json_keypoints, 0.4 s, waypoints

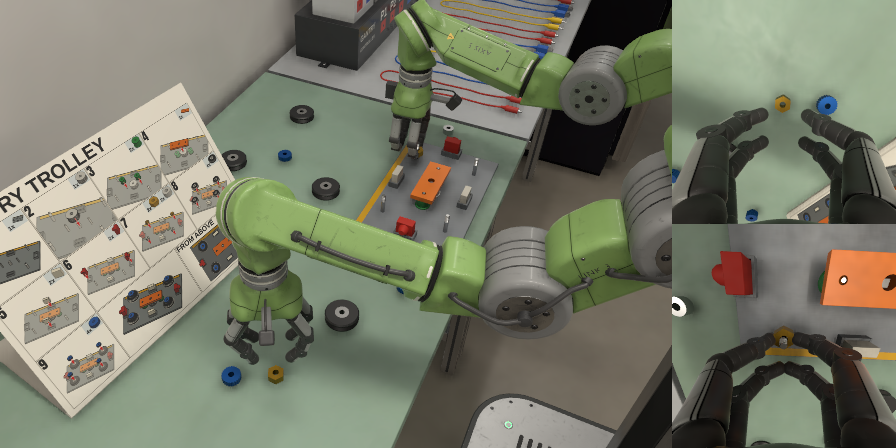R 504 -244 33, 0 0 -100, -7 100 0, 16, tips 18 -16 147, 18 16 146, -18 6 143, -18 -6 143. L 499 300 54, 0 0 -100, 87 50 0, 36, tips 18 26 146, 18 -25 147, -18 -26 146, -18 26 146. Base. Camera 197 725 785, 31 -65 -69, -90 -44 0
{"right": {"points": [503.9, -244.2, 153.0, 504.9, -262.5, 33.1, 502.2, -226.4, 33.0], "thumb": [18.3, -15.8, 146.7], "index": [18.4, 16.5, 146.2], "middle": [-18.4, 6.2, 142.8], "ring": [-18.4, -5.9, 143.0]}, "left": {"points": [499.5, 300.1, 173.9, 523.4, 314.4, 53.9, 475.3, 286.6, 53.9], "thumb": [18.4, 26.2, 146.4], "index": [18.4, -25.5, 146.5], "middle": [-18.4, -26.0, 146.4], "ring": [-18.4, 25.8, 146.3]}, "base": [0.0, 0.0, 0.000]}

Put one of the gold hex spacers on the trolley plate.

{"right": {"points": [503.7, -243.9, 143.3, 504.3, -254.9, 23.3, 502.8, -233.5, 23.2], "thumb": [18.4, -3.2, 142.1], "index": [18.4, -1.0, 139.3], "middle": [-18.4, -0.3, 140.1], "ring": [-18.4, 0.6, 140.2]}, "left": {"points": [499.5, 300.1, 173.9, 523.5, 314.5, 53.9, 475.1, 286.4, 54.0], "thumb": [18.4, 25.9, 146.5], "index": [18.4, -25.8, 146.6], "middle": [-18.4, -26.1, 146.3], "ring": [-18.4, 25.3, 146.2]}, "base": [-0.1, 0.0, 0.000]}
